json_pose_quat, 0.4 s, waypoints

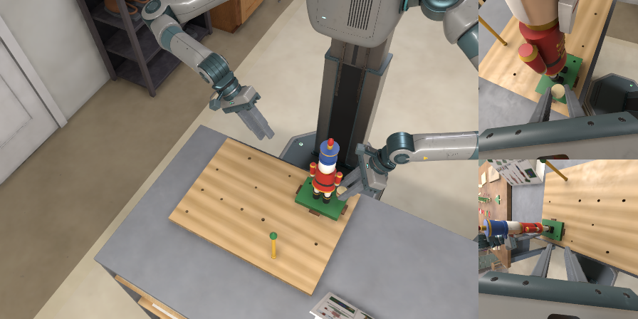R 500 -79 1077, 0 61 -79, 0 -79 -61, 31. L 486 187 925, 25 -43 -87, -87 -50 0, 30. Base. Camera 1194 330 2101, -46 -34 -82, -51 86 -7
{"right": {"position": [0.500, -0.079, 1.077], "rotation": [0.324, -0.946, 0.002, -0.001], "gripper": 0.031}, "left": {"position": [0.486, 0.187, 0.925], "rotation": [0.129, 0.835, -0.484, 0.225], "gripper": 0.030}, "base": [0.000, 0.000, 0.000]}

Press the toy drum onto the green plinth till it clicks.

{"right": {"position": [0.499, -0.079, 1.077]}, "left": {"position": [0.486, 0.187, 0.920], "gripper": 0.021}}
